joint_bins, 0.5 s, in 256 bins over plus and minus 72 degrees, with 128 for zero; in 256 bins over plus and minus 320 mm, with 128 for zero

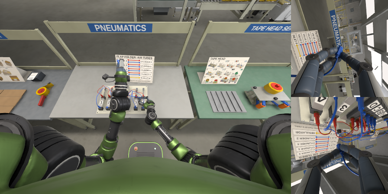R joints -39 -13 100 -68 -43 -27, 519 41 187, 73 59 -34, -62 78 2, 2, tips 0 -8 144, 12 10 146, -12 12 147. L joints -24 -11 143 -68 -19 -146, 532 142 562, 98 18 -9, 14 -29 95, 0, tips 0 9 144, 12 -13 147, -12 -1 144. Torso joints 798. Base. Head 0 60. Camera 98 1 937, 50 0 -87, 0 -100 0

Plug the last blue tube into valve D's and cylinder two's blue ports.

133 122 129 110 132 149 0 128 128 128 128 128 128 128 128 128 104 157 114 99 119 127 0 128 128 128 128 128 128 128 128 128 128 128 128 128 128 128
